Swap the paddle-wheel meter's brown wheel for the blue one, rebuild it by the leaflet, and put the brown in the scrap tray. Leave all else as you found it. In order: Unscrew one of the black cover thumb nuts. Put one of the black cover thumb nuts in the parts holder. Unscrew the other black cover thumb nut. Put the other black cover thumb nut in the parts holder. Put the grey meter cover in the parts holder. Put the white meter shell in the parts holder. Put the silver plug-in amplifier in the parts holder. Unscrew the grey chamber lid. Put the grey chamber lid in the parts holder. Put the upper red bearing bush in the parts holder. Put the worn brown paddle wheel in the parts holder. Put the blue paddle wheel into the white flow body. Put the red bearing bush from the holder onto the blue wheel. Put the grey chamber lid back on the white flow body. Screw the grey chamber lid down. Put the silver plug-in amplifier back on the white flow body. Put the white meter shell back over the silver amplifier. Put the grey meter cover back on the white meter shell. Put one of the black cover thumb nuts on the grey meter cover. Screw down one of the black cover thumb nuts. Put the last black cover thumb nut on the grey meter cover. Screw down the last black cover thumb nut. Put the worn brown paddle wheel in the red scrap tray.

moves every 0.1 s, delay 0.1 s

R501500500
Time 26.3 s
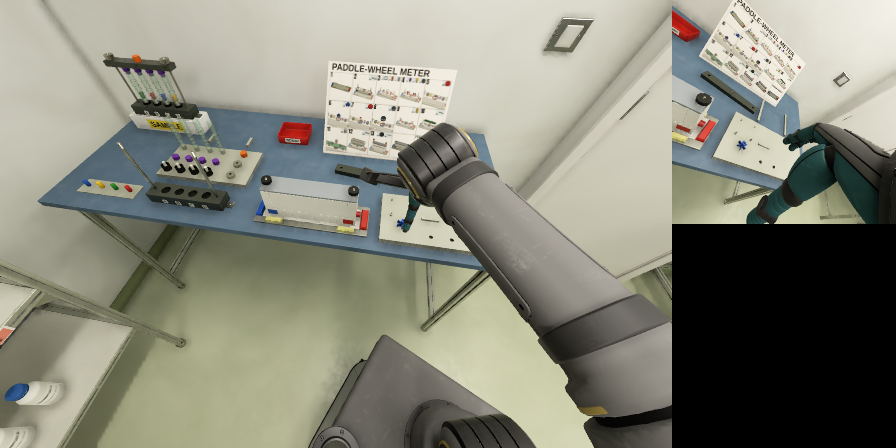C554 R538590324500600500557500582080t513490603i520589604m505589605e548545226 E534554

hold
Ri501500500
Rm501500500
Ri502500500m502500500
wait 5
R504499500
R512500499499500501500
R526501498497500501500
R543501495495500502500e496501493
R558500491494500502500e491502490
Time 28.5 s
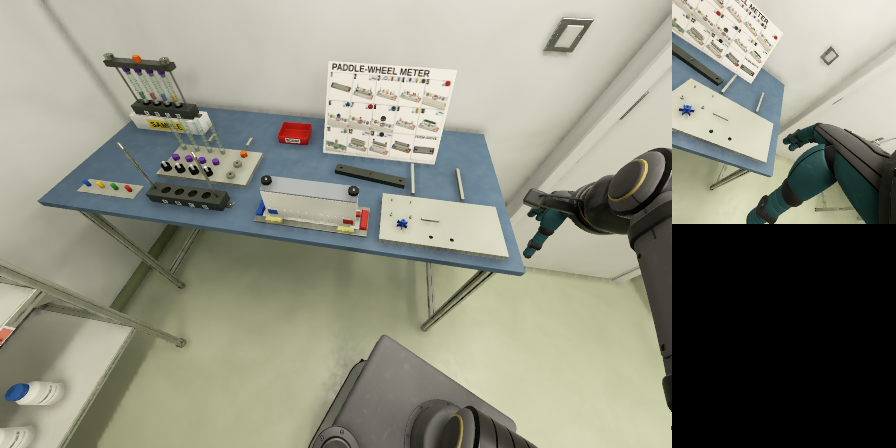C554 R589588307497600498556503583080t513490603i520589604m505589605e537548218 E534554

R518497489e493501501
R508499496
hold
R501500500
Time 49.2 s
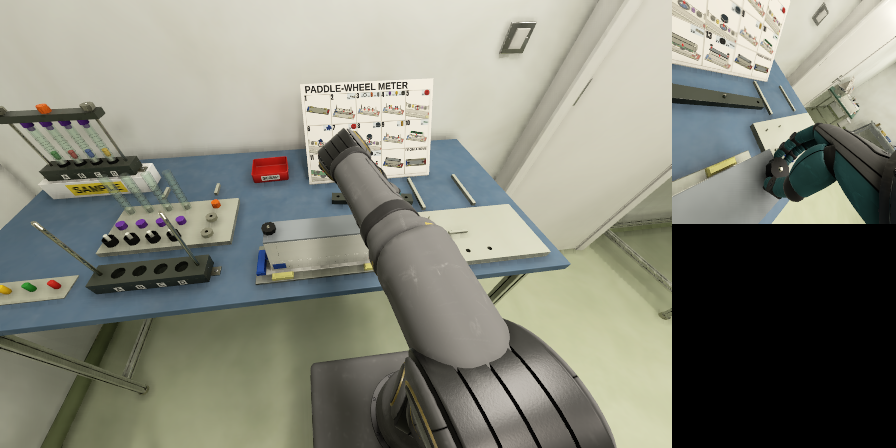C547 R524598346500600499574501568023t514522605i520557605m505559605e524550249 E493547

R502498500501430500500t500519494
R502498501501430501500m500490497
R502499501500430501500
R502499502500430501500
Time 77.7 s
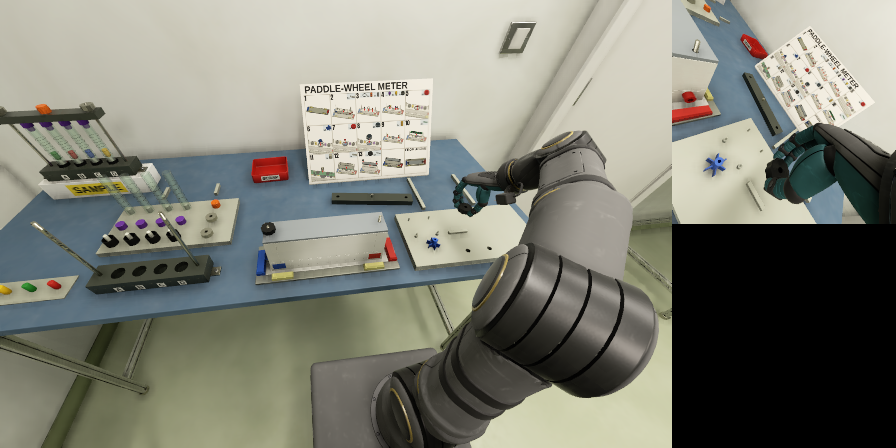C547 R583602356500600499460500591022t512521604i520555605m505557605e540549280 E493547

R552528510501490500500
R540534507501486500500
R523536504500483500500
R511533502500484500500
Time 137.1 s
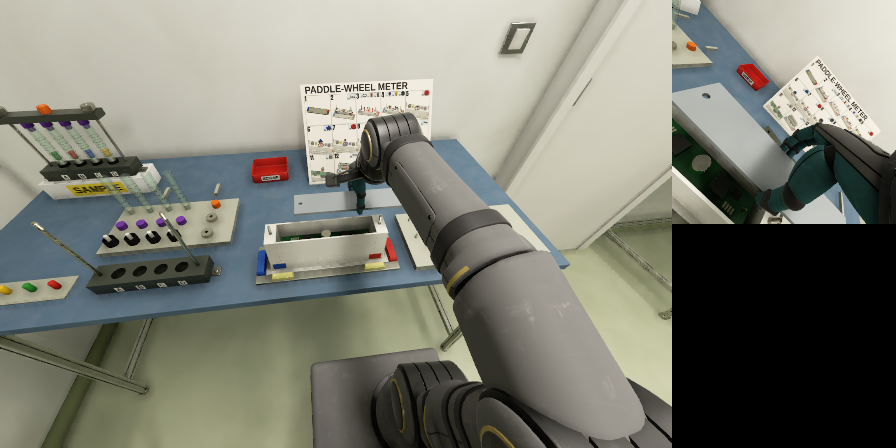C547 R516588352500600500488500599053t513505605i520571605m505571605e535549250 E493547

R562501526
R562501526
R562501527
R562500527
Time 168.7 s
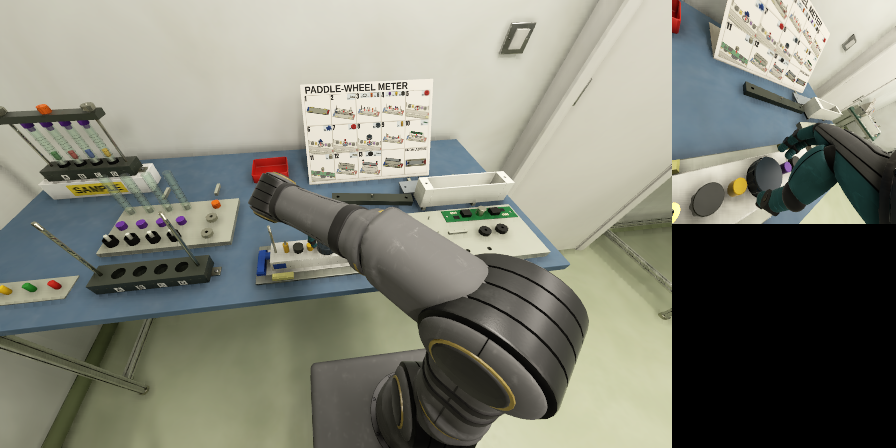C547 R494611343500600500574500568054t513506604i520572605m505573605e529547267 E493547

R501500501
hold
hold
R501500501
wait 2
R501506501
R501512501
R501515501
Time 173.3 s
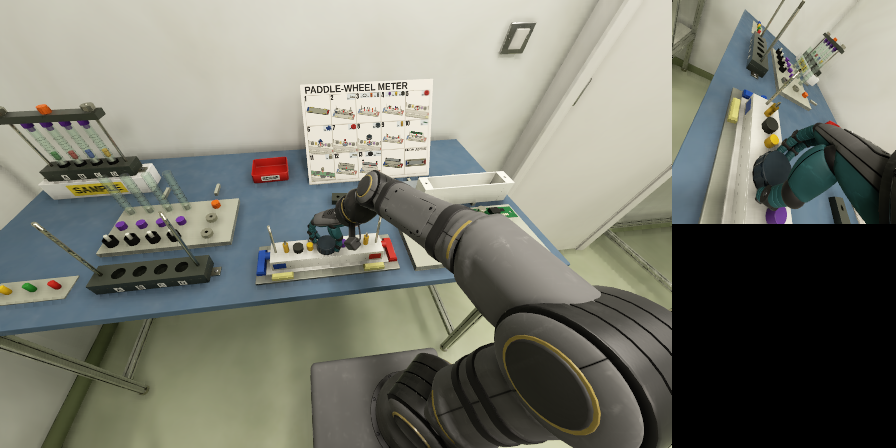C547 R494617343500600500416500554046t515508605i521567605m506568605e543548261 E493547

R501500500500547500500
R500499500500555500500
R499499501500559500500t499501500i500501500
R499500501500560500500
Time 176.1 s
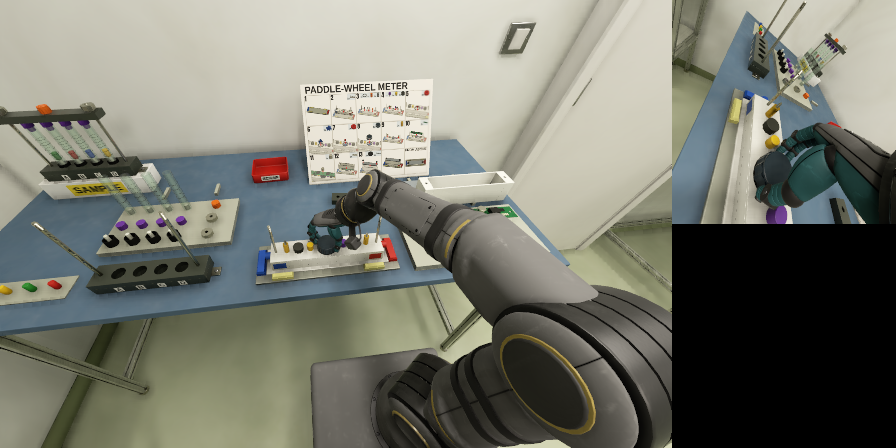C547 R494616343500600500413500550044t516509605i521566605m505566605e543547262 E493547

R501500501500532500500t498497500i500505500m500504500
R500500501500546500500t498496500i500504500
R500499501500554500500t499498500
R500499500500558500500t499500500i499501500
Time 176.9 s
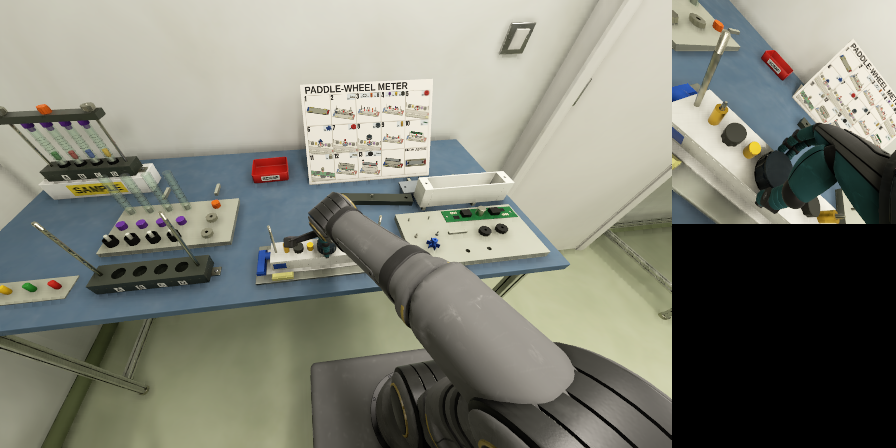C547 R494617343500600499513501599051t513507605i520570605m505570605e532548252 E493547

R500499501501561500500
R500499501501551500500
R501499501501535500500
R501500501500520500500
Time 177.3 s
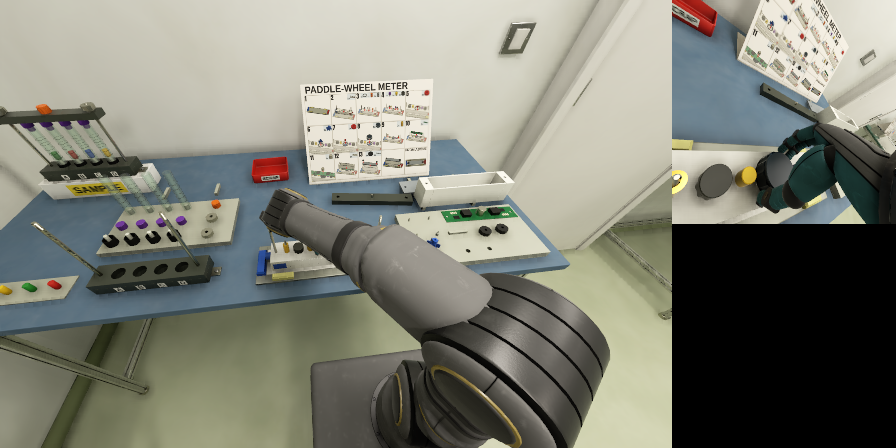C547 R494616343500600500569500573050t513507605i520570605m505570605e529547266 E493547

R501500500
hold
hold
hold
Rt500499499i500499500m500498500
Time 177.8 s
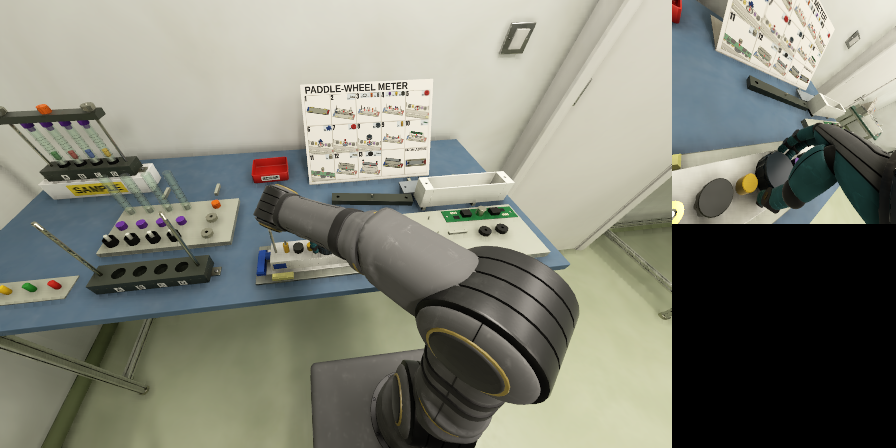C547 R494616343500600500574500568050t513507605i520570605m505570605e529547269 E493547

Rt500505499i500495500m500495500
R501500501500498500500t500503500
R501500501500494500500t500505500i500495500m500495500
R501500500500481500500t500501500i500499500m500501500
R500500500500466500500t500507499i500497499m500497499
R500500500500450500500t500515498i500494499m500494498
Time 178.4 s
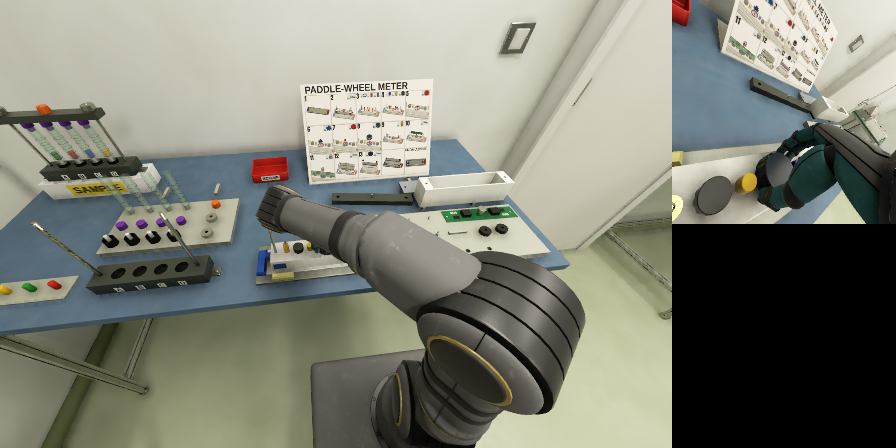C547 R494617343500600500565500576044t513510605i520566605m505567605e529547263 E493547

R501499500500439500500t501520497i499491499m500490498
R501498501500435501500m500491498
R501498501500435501500t500519497i499490499m500490498
R501499502501437501500
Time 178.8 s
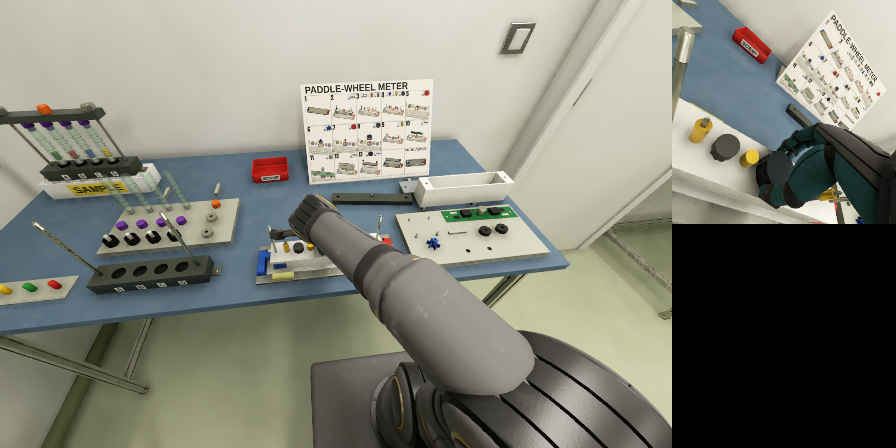C547 R494617343500600499502501600040t514513604i520565605m505566605e534549251 E493547

R502499502501438501500t499519496
R502499502501441501500
R501499502500445500500
R501499502500455500500t499510498i499495499m500495499
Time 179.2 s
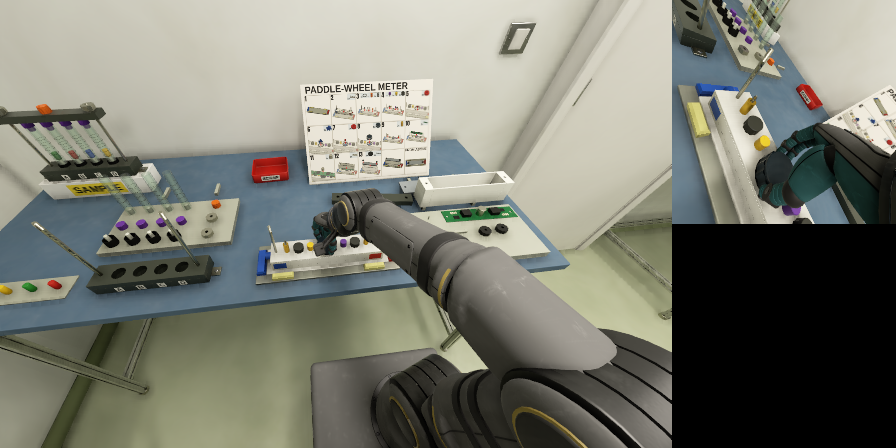C547 R494616343500600500436500577040t514512605i520564605m505565605e543548257 E493547

R501499503500469501500t499500500i499500500m499500500
R501499503500484501500t500499500i500501500m500501500
R501499502500495501500t499499500i500502500m500502500
R500500501500509500500t498499500i500502500m500503500
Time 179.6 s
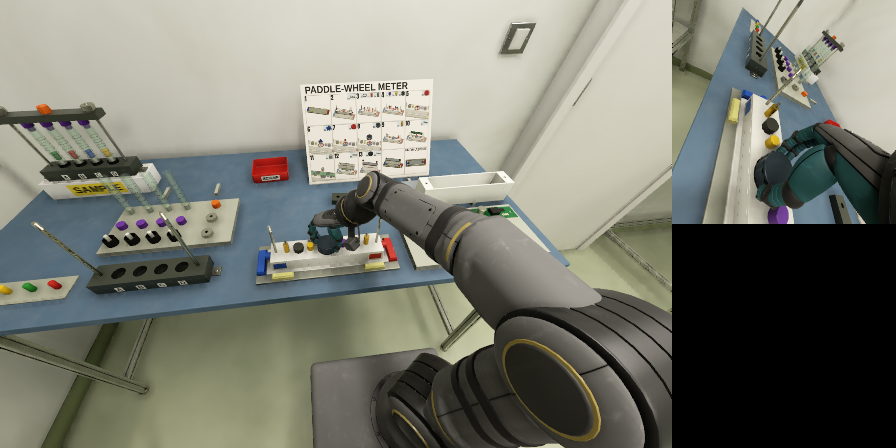C547 R494616343500600500413500550043t516510605i520566606m505566605e542547261 E493547

R500500501500525500500t498498500i500503500m500504500
R500500500499541500500t498497500i500504500
R500499500500552500500i500503500
R500499500500557500500t500499500i500503500
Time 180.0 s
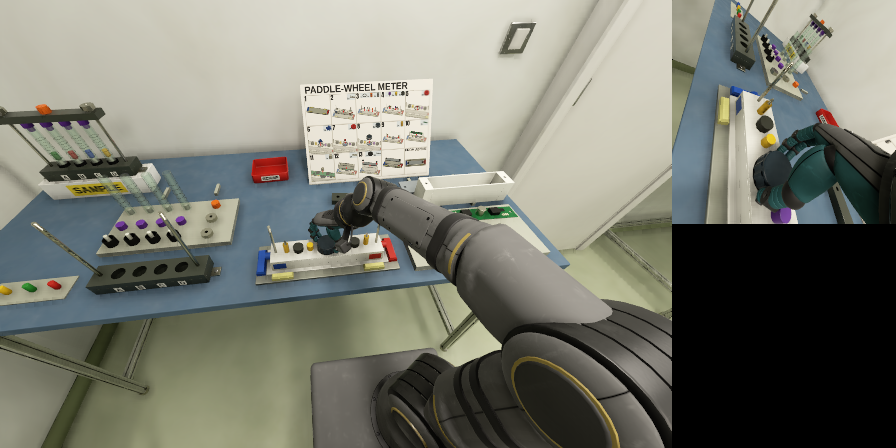C547 R494616343500600499433500574049t514507605i520569606m505570605e542548255 E493547

R500499501501560500500t499500500i500501500
R500500501500561500500t499501500
R500500502500564500500
R500501501500566500500
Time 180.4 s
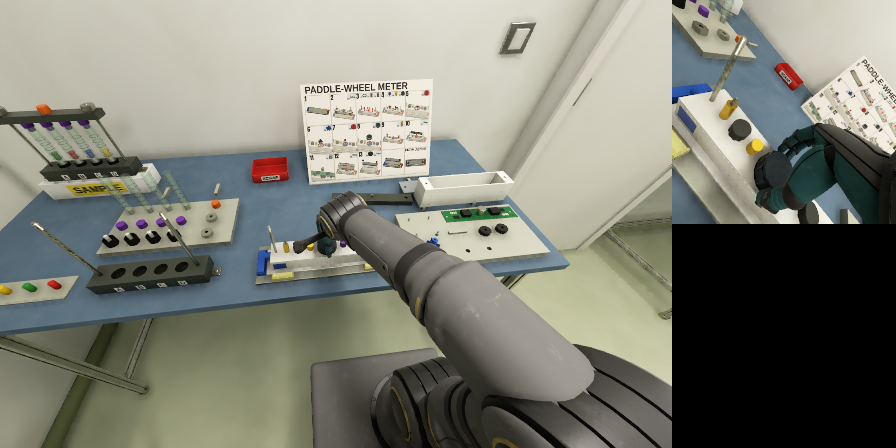C547 R494616343500600499496501600051t513507605i520571606m505570605e532548251 E493547

R500500502501563500500
R500499501501556500500t500502500i500498500m500498500
R501498501501541500500t500505500i500495500m500495500
R501499500500525500500
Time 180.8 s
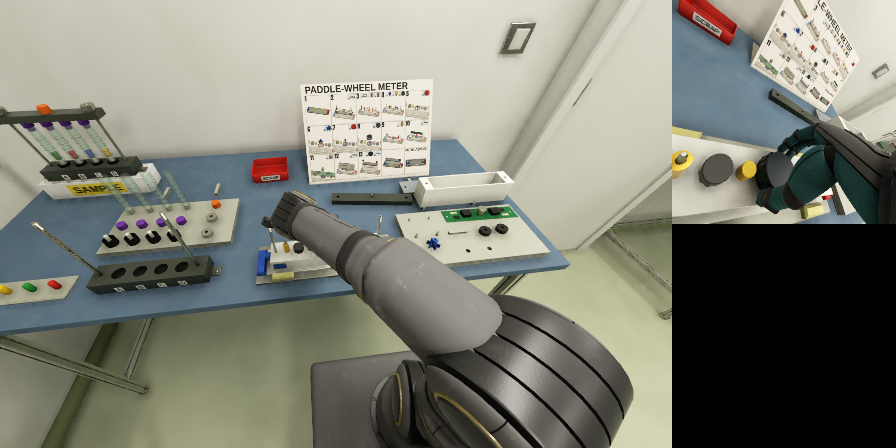C547 R494616343500600500566500575047t513509605i520569606m505568605e529547265 E493547

Rt500505500i500495500m500495500
R500500500500499500500t500503500i500499500m500499500
R500500500500483500500t501510499i499496499m500495499
R500500500500468500500t501517497i499493499m500492498
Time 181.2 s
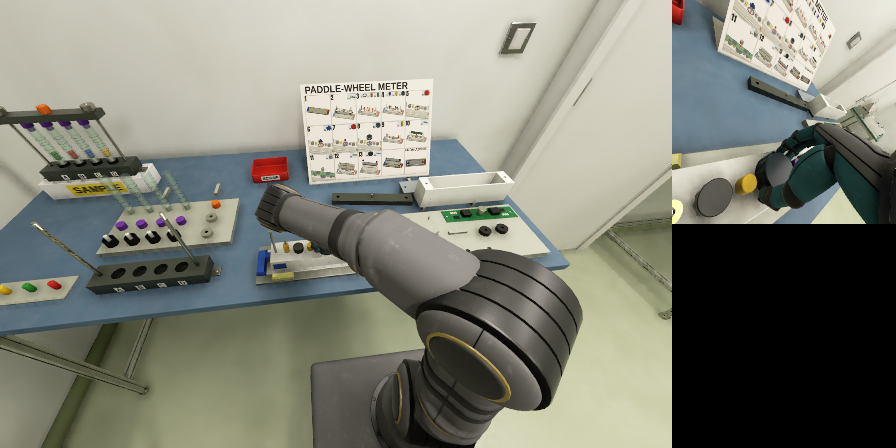C547 R494616343500600500569500572043t513511605i520566605m505567605e529547266 E493547

R501500500499451500500t501519497i499491499m500490498
R501500500500440500500t500520496i499490498m500489497
R501499501500435500500m500488497
R501499501501435501500
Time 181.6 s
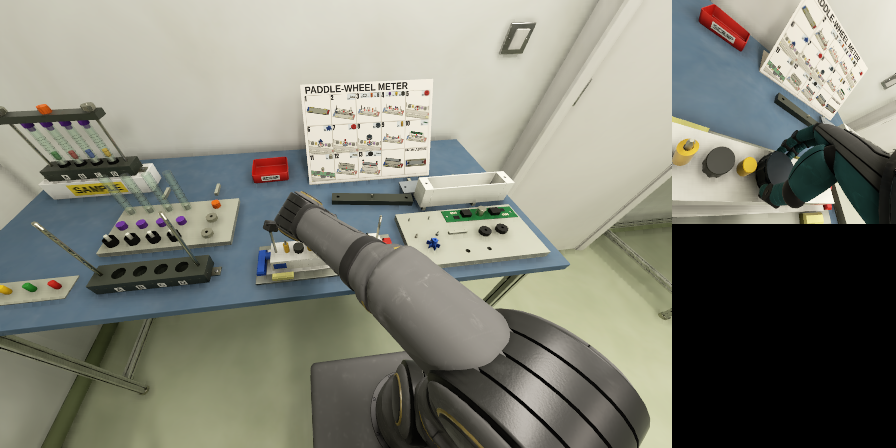C547 R494616343500600499522501597040t514513604i520565605m505566605e531548251 E493547

R501499501500437501500m500489498
R502500502500438501500
R502500502500441500500
R502500502501444501500
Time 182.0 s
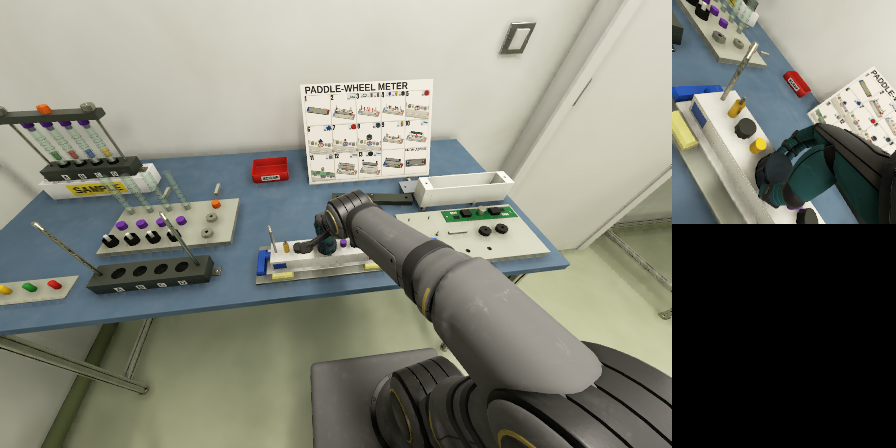C547 R494616343500600499451501587040t515512605i520564605m505565605e541548254 E493547

R501500502501454501500t499511499i500495500m500494499
R501500503500467501500t499501500i500499500m500499500
Rt499499500i500501500m500501500
R500500502500495500500t498499500i499502500m500502500
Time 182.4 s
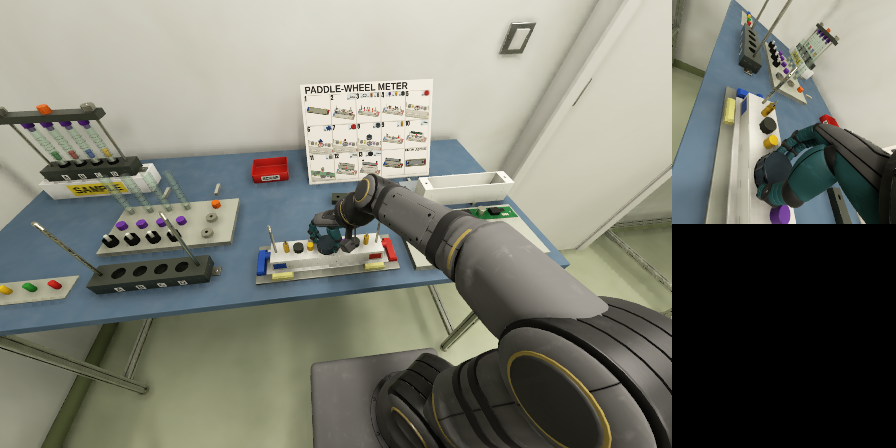C547 R494616343500600500414500550043t516510605i520565605m505566605e542547261 E493547

R501500501500508500500t498499500i499502500m500503500
R501500501500524500500t498499500i500503500m500504500
R501500500499539500500t498498500i500503500
R500499500500551500500
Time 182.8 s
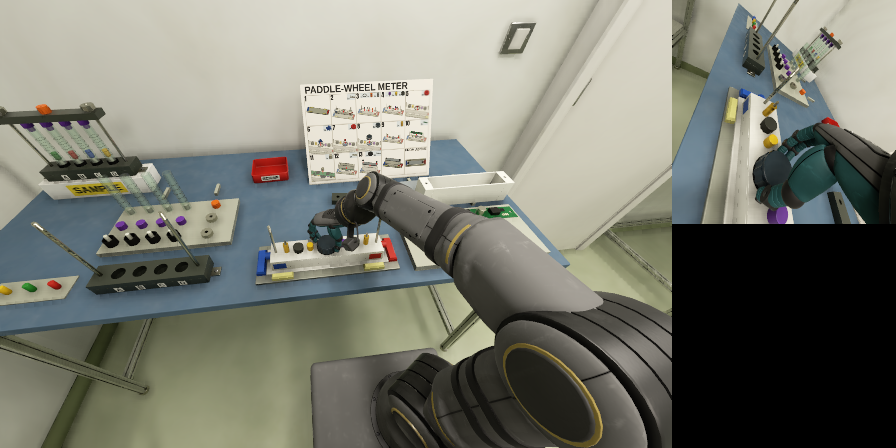C547 R494616343500600500422500562047t515509605i520568605m505569605e543548258 E493547

R500499500500557500500
R499499501501560500500i500501500
R499500501500561500500t499500500
R500500501500563500500i500501500
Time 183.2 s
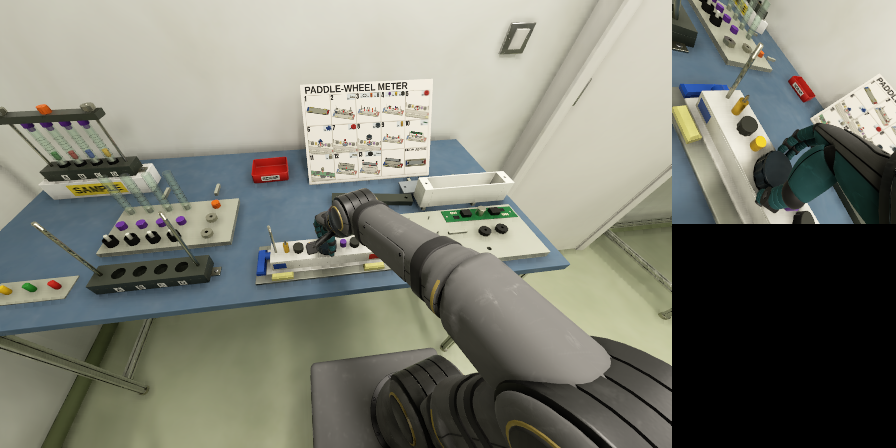C547 R494616343501600499485501599050t514507605i520570605m505570605e535549250 E493547

R500500501500566500500t499501500
R500500502501563500500
R500499502502557500500
R501499501501542500500
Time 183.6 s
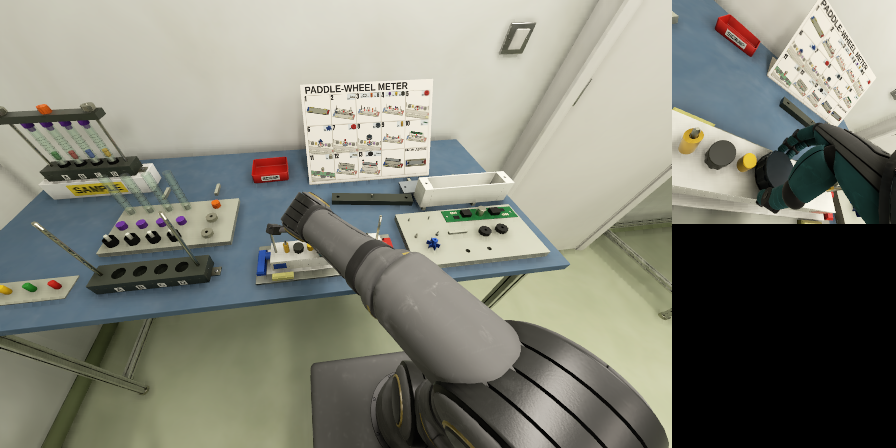C547 R494616343500600499548501588050t513508605i520570605m505570605e528547261 E493547

R501499500501527500500
R501500500500513500500
hold
hold
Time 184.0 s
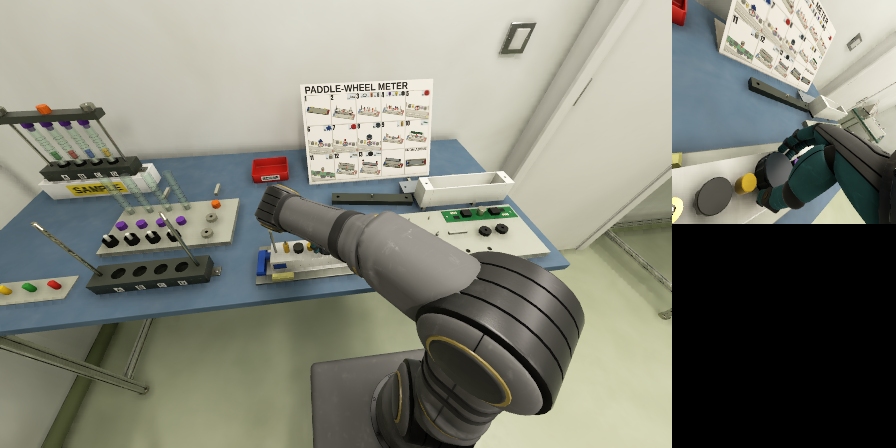C547 R494616343500600500573500568049t513508605i520570605m505570605e529547269 E493547

hold
Rt500503500i500495500m500496500
Rt500504500m500495500
R501500501500498500500t500504500i500495500m500495500
R501499501500494500500t500499500i500496500m500499500
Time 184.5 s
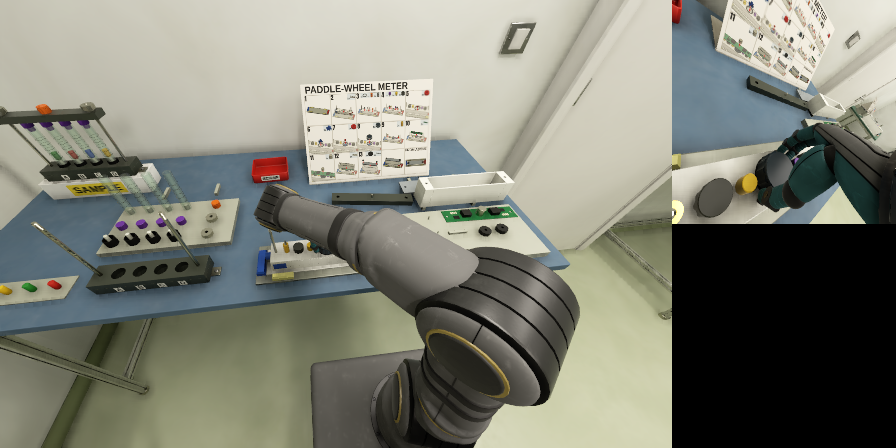C547 R494616343500600500574500568044t513510605i520567605m505567605e529547269 E493547

R500499500500481500500t500506499i500497500m500497499
R500500500500466500500t500514498i500495499m500494498
R500500500500450500500t501521497i499492499m500491498e503503450
R501500500500439500500t501519497
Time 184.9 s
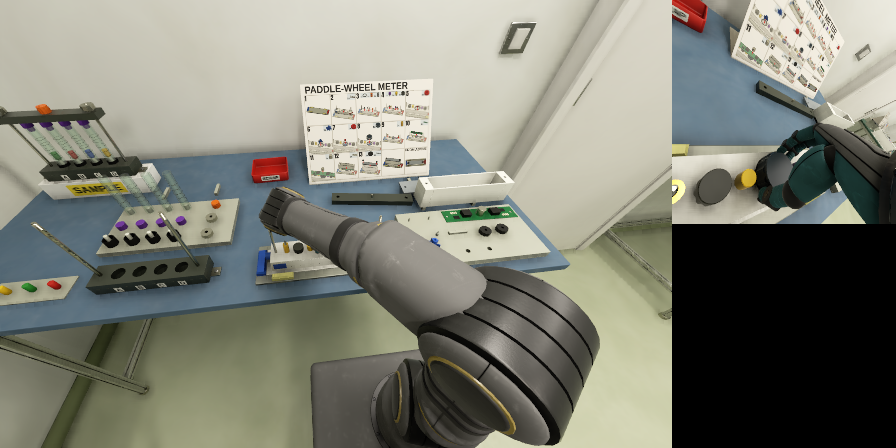C547 R494616343500600500554500584042t513511604i520565605m505566605e528548258 E493547

R501499501500435501500t501520497i499490499m500489498
R501499501500435501500
R501499502500437500500
R501499502501438500500
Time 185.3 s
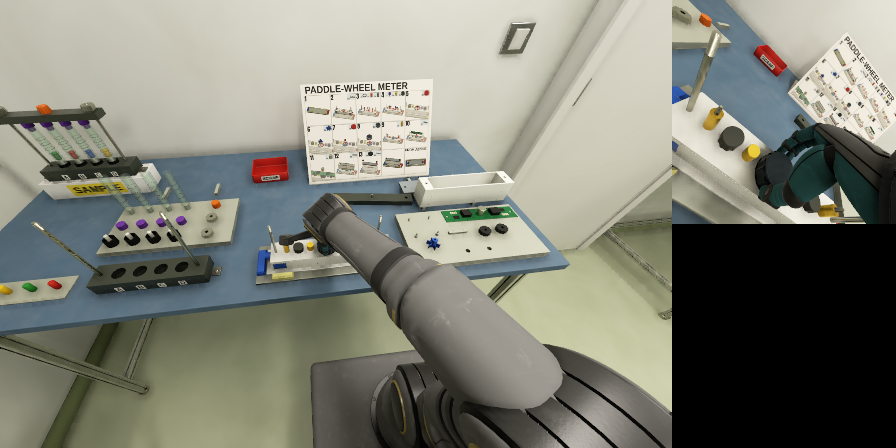C547 R494616343500600499483501598041t513512605i520565605m505566605e537548251 E493547

R501500502501441500500
R501500502500445500500
R501500502500455500500t499511499i500495499m500496499
R500500502500469500500t499500500i499500500m500501500
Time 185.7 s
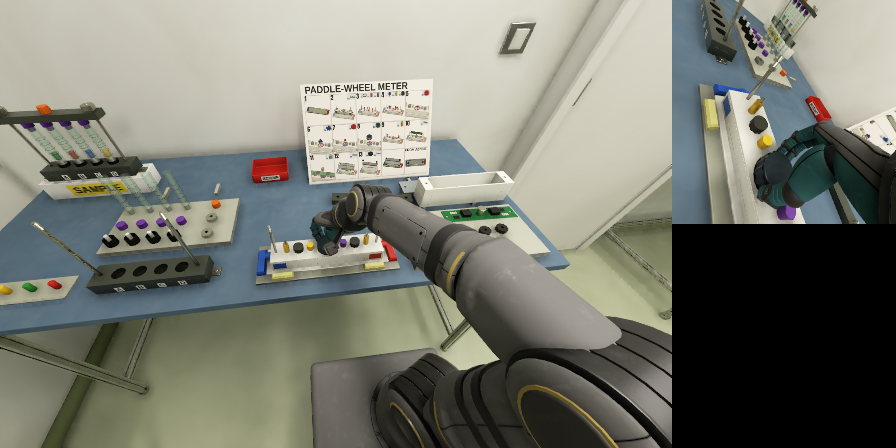C547 R494616343500600500421500561041t515511605i520565605m505565605e543548259 E493547

R500500502500484500500t499499500i500501500
R500500501500495500500t498499500i500502500m500502500
R500500500499509500500t499499500i500503500m500503500
R501500500499525500500t499498500i500503500m500504500
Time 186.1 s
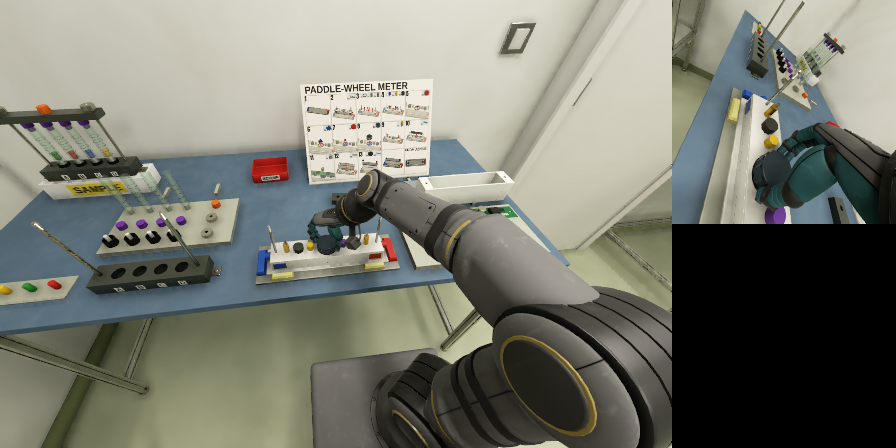C547 R494616343500600501414500550045t515508605i520566605m505566605e543548261 E493547

R501500500499541500500t499497500i500503500
R500499500500552500500m500502500
R500499500500557500500t499500500i500502500
R499499501501560500500m500501500
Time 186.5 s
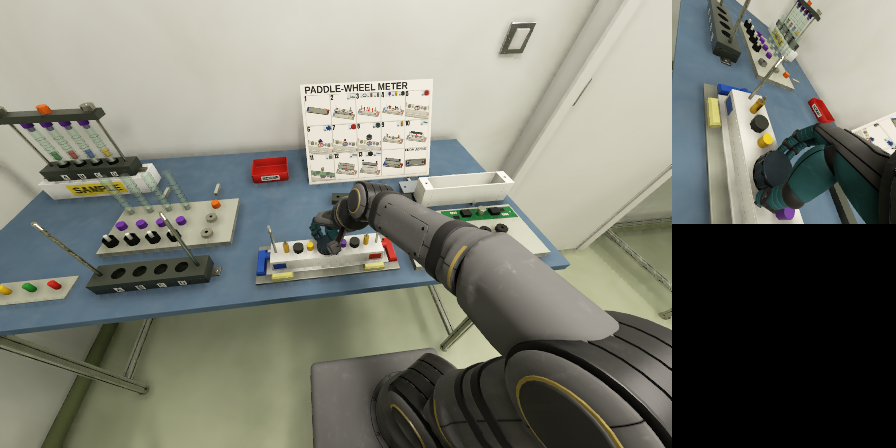C547 R494616343500600499446501584051t514506605i520569605m505570605e540548253 E493547

R500500501500561500500t499502500
R500500501500564500500
R501501501500566500500
R501500502501563499500
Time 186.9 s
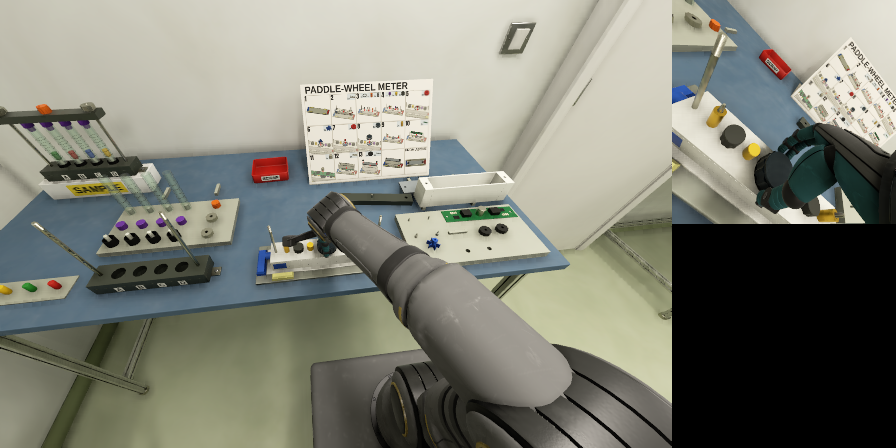C547 R494616343500600499515501599050t513507605i520570605m505570605e530548253 E493547

R500499502501556499500i500498500m500498500
R500498501501541500500t500503499i500495500m500495500
R501499501501525500500
Rt500503500i500495500m500495500
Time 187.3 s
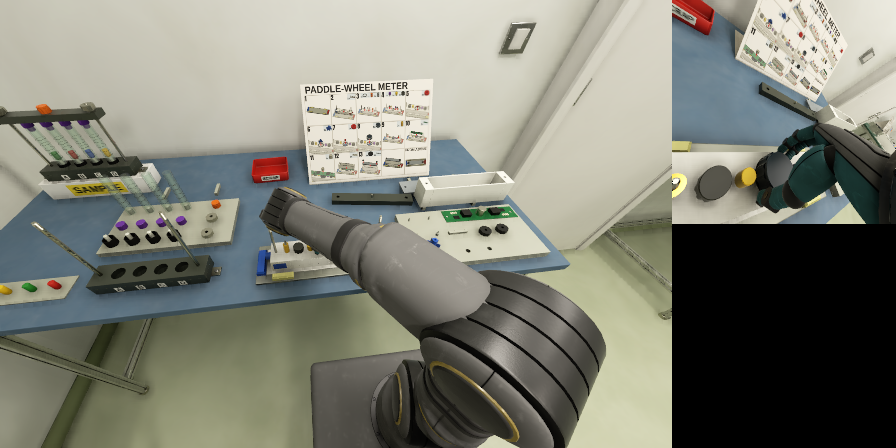C547 R494616343500600500569500572046t513509605i520567605m505568605e529547267 E493547

R501500500500499500500t500505500m500501500
R500500500499483500500t500504500m500499500
R500500500499467500500t501511499i499496499m500495499
R501500500499451500500t501517498i499492499m500490498
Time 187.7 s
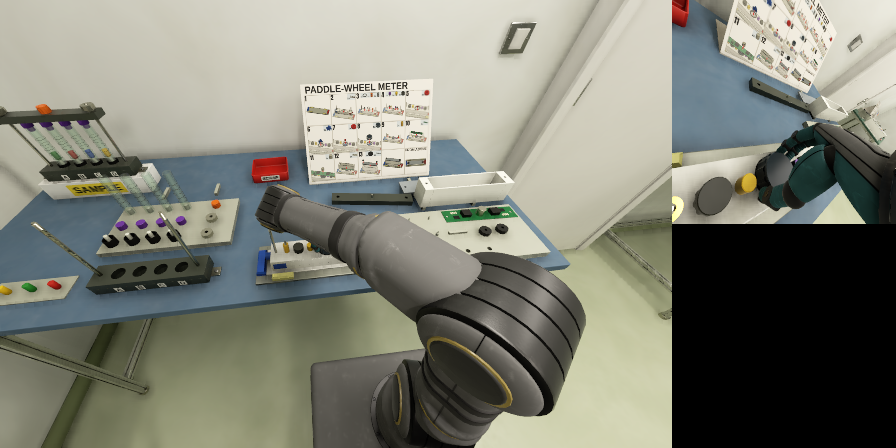C547 R494616343500600500566500575042t513511605i520565605m505567605e529547263 E493547

R501500500500440500500t500519497i499491499
R501500500500435501500t500520496i499490498m500489497
R501499501501435501500i499489498
R502499501501437501500t499519496
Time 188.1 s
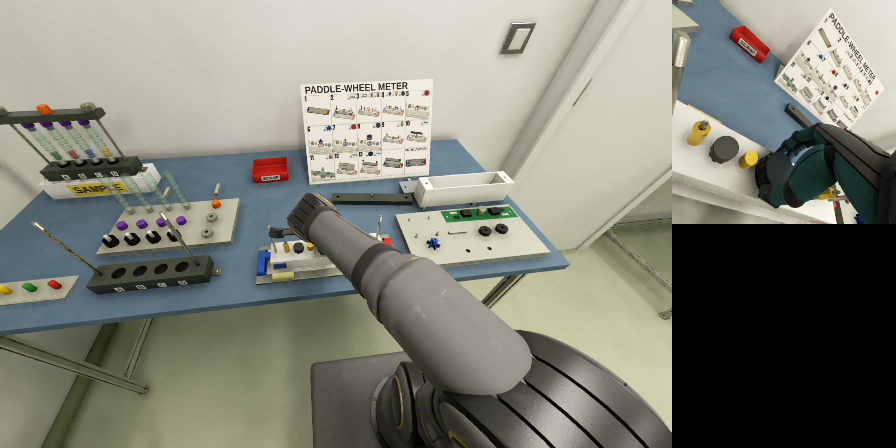C547 R494616343500600499503501600040t514513605i520564605m506566605e533549250 E493547

R502500502501439501500
R502500502500441501500
R501500502500444500500
R501500502500453501500t499511498i500495499m500495499
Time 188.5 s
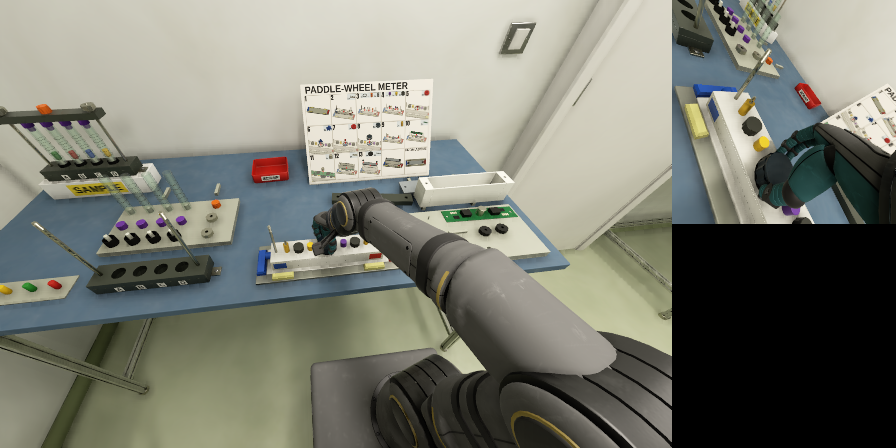C547 R494616343500600499437501578040t514512604i520564605m506565605e543548257 E493547

R501500503501467501500t500501500i500499500m500499500
R501499503500483501500t500499500i500501500m500501500
R501499502500495500500t499499500i499502500m500502500
R501500502499508500500t498499500i499503500m500503500
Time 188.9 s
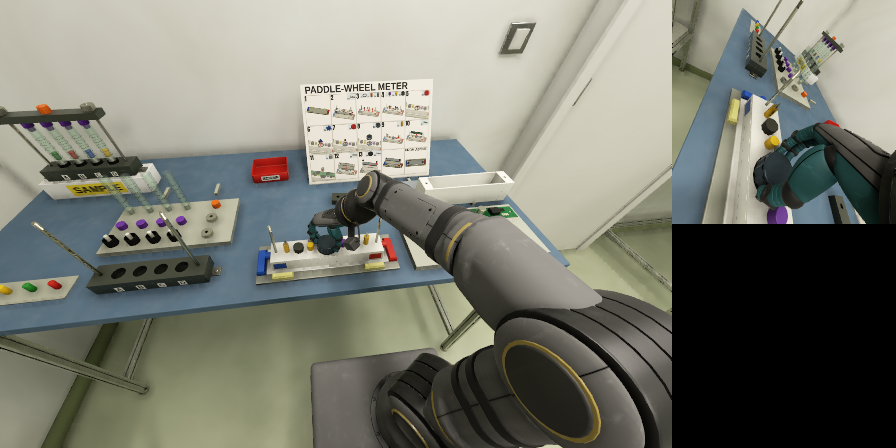C547 R494616343500600500413500550044t516509605i520565605m506566605e542547261 E493547

R501500501500524500500t498499500i500503500m500504500
R500500501500540500500t498498500i500503500
R500500500500551500500t498498500
R500499500500557500500t499499500i500503500
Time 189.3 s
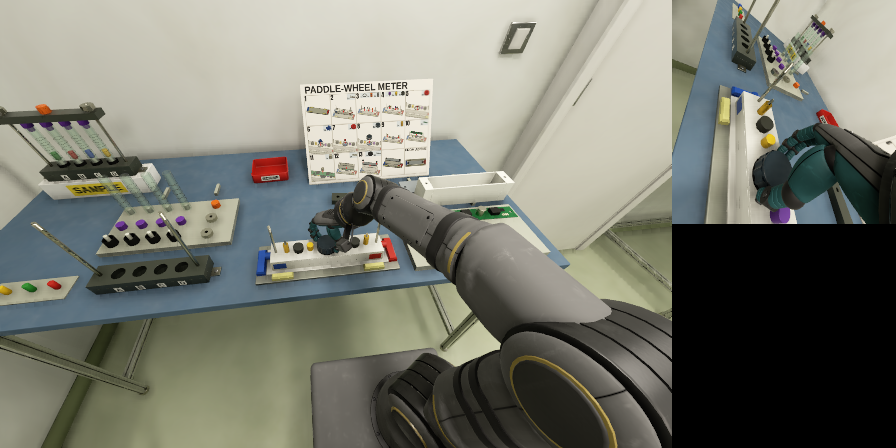C547 R494616343500600500432500573048t514508605i520568605m506569605e542548255 E493547

R500500500500559500500t499500500i500502500
R500500501500561500500
R500500501500563500500t499501500
R500500502501566500500
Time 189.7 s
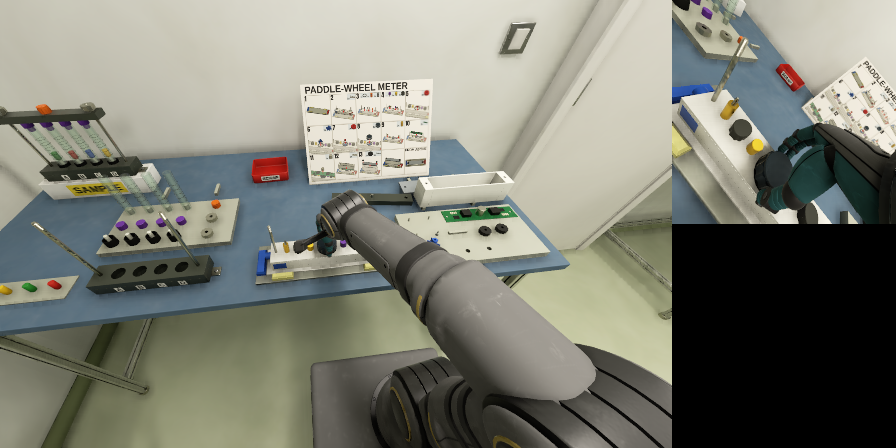C547 R494616343500600499494501600050t513507605i520570605m506570605e532548251 E493547

R500499501501563500500
R500499501501557500500
R501499501501542500500
R501499501501527500500
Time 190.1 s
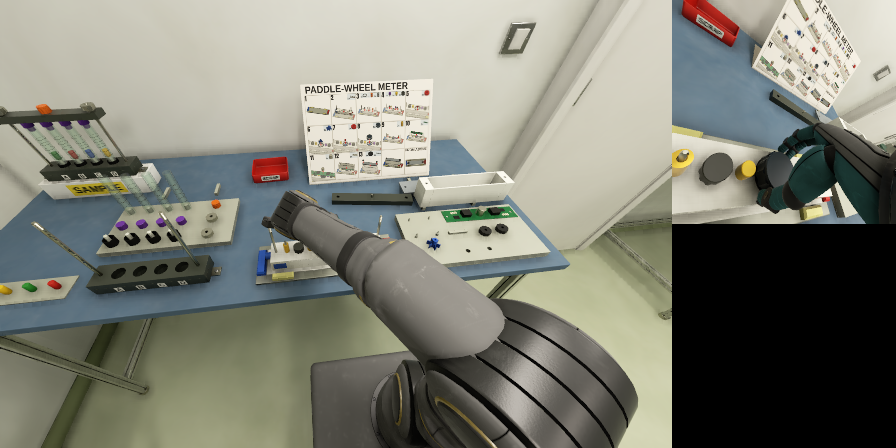C547 R494616343500600500561500579049t513508605i520570605m506570605e529547264 E493547

R501500501500514500500
Rm499501500
hold
hold
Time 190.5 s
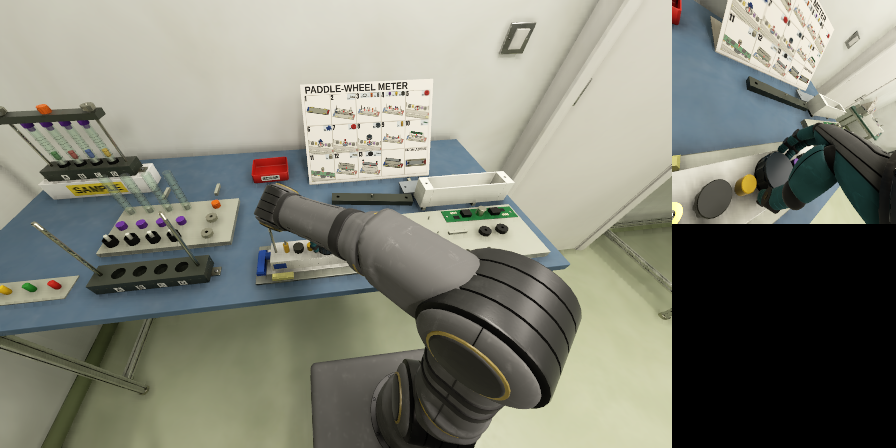C547 R494616343500600500574500567050t513508605i520570605m505570605e529547269 E493547

Rt500502500i500498500m500498500
R500500500500499500500t500505500i500495500m500495500
R500500500500497500500i500495500
R501499500500493500500t500505500i500495500m500495500
R501499500500481500500t500503500i500499500m500499500
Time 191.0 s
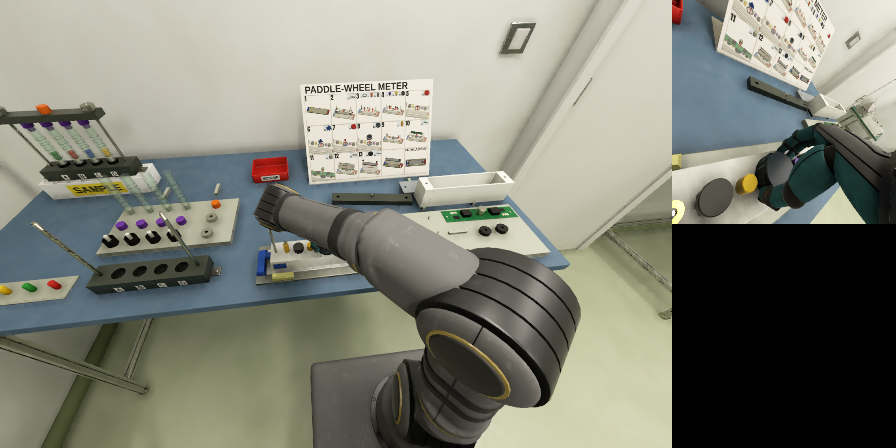C547 R494616343500600500571500571043t513511605i520566605m505567605e529547268 E493547

R501500500500466500500t500510499i500496500m500495499
R500500500500450500500t500517497i499493499m500492498
R501500500500440500500t500519497i499491499m500491498
R501499501500435500500t500520496i499490499m500489498
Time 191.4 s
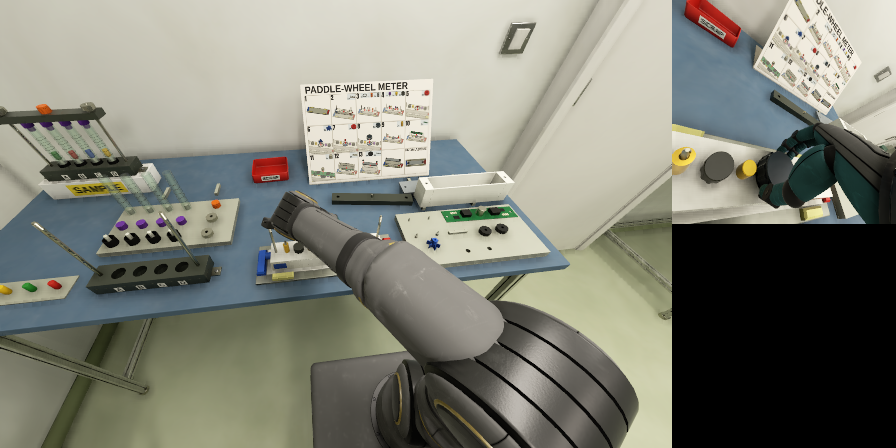C547 R494616343500600499530501595040t514513604i520565605m505567605e529548254 E493547

R501499501500435501500i499490499
R502499502500437501500
R502499502500438501500
R502500502501441500500
